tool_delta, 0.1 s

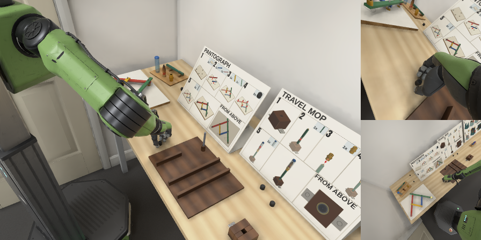R -83 740 755, -1 100 0, 46 0 89, 26, tips 15 25 125, 24 67 126, 6 67 125, -10 40 66. Base. Camera 755, 0 64 77, 100 0 0

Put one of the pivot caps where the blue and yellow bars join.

R499499502500500500490t500504500i500494500m500495500r500500500 B500500500
